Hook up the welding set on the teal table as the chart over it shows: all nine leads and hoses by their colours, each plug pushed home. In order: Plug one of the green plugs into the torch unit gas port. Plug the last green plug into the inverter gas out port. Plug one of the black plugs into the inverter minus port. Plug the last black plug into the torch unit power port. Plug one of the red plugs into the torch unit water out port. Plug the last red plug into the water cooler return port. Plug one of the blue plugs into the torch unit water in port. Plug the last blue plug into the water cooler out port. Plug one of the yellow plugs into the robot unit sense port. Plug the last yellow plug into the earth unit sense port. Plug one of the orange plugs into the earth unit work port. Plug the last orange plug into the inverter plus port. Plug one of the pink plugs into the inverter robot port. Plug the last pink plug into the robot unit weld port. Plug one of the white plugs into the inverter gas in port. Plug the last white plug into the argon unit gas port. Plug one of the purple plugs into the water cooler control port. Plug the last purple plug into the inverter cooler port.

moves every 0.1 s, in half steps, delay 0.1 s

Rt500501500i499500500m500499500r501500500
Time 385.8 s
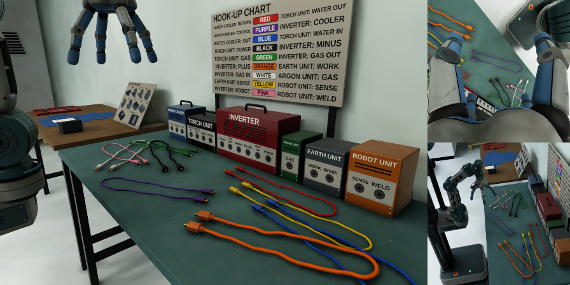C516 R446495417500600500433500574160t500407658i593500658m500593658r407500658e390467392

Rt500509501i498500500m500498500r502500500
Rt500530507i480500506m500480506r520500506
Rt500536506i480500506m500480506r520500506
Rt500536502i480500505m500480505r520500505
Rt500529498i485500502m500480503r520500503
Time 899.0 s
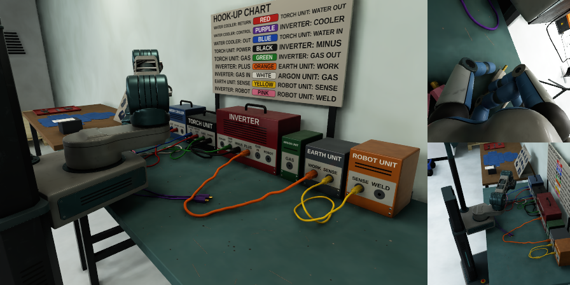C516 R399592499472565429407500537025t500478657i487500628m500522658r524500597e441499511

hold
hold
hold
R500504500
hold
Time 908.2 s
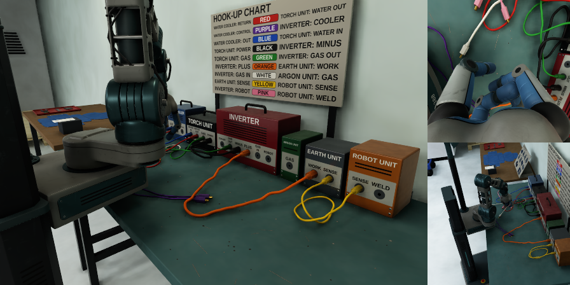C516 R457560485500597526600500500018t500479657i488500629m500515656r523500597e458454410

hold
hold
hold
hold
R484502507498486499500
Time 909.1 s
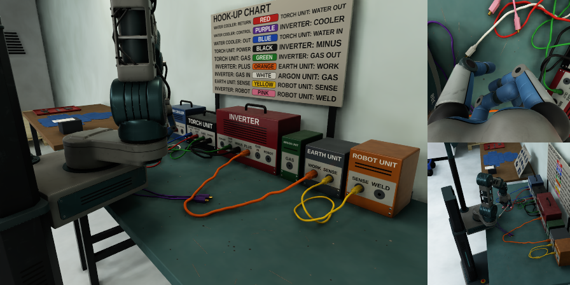C516 R450564486496597522598500520025t500478657i488500629m500522657r523500597e459454415

R459546474497480501500
R467540477500490500500
R476532482500496500500
R486518489
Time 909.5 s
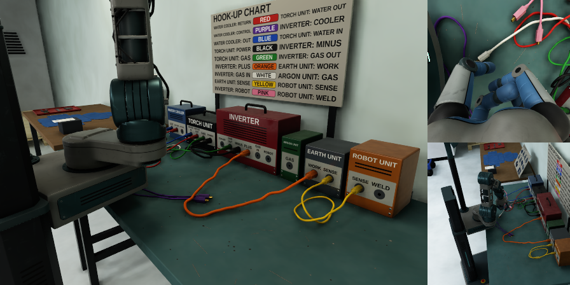C516 R442573481494598520595500532025t500478657i488500629m500522657r523500597e457455421

Re491502499
hold
hold
hold
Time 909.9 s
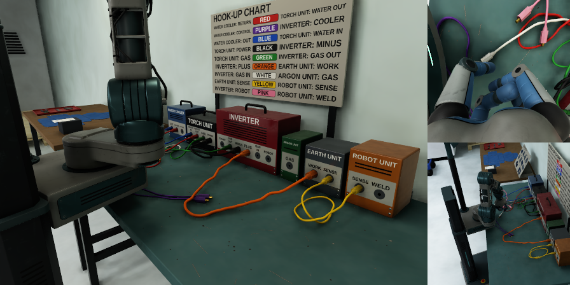C516 R441574480493598520595500532025t500478657i488500629m500522657r523500597e455455422

R494510517
R489522533
R489534540
R490542534500498500500
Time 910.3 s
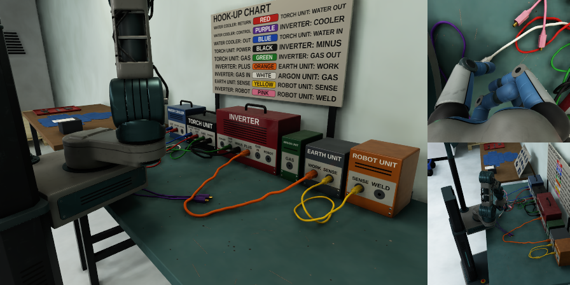C516 R439577485493598520595500532025t500478657i488500629m500522657r523500597e455456427

R493544526
R493542522
R495536516
R497532508
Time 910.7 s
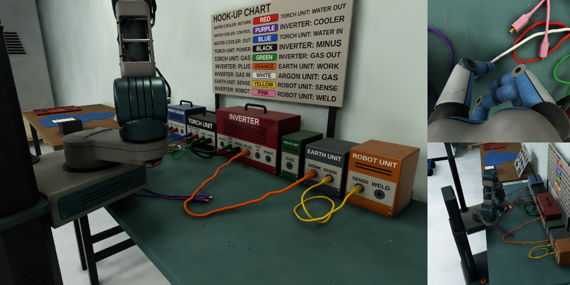C516 R438587490493598519594500533025t500478657i488500629m500522657r523500597e452461442

R500524504
R499518502
R499510502
hold
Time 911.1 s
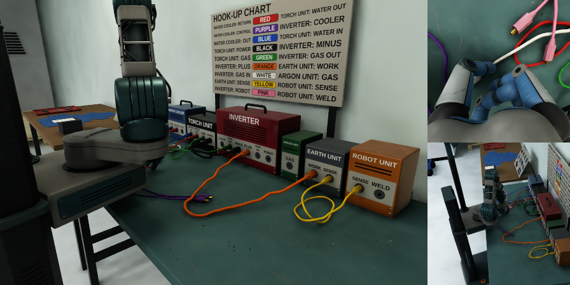C516 R438591491493598519594500533024t500479657i488500629m500522657r523500597e451463445

hold
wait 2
R503504499500502500500
R516504493
R530502486
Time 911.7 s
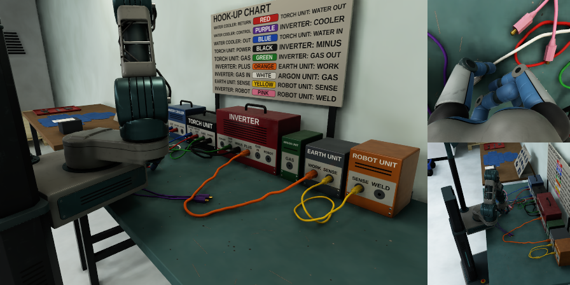C516 R438591491492598520595501533024t500478657i488500629m500522657r523500597e452463445

R539504480
R542504479
R541504481
R540504478
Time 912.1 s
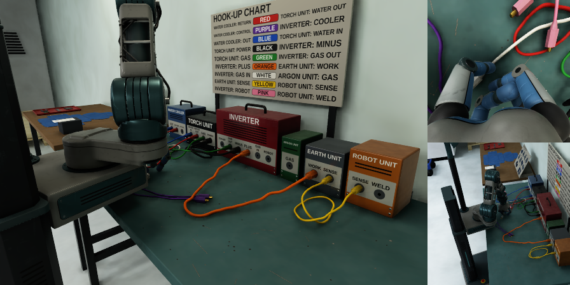C516 R445591488492598520595501532025t500478657i488500629m500522657r523500597e455462443

R540504478e513502480
R542504479e512506474
R544504483
R545504488
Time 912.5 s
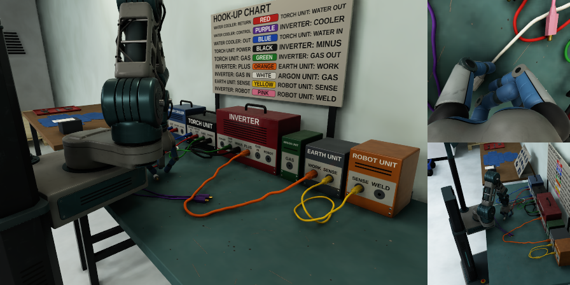C516 R454591484492598520595501532025t500478657i488500629m500522657r523500597e459463438

R546504494
R549504493
R548504492
R546504494
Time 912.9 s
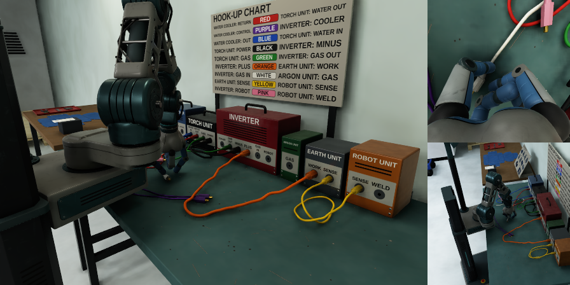C516 R463591483492598520595501532026t500477657i488500629m500522657r523500597e463463437

R546504494
R548504495
R545504500
R543504506
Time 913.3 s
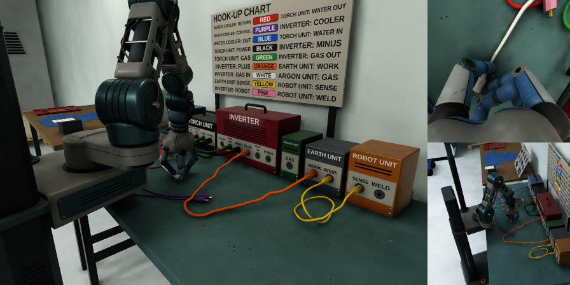C516 R470591482492598520595501532026t500477658i488500629m500522657r523500597e467463437

R541504509
R541504509
R540504511
R540504511
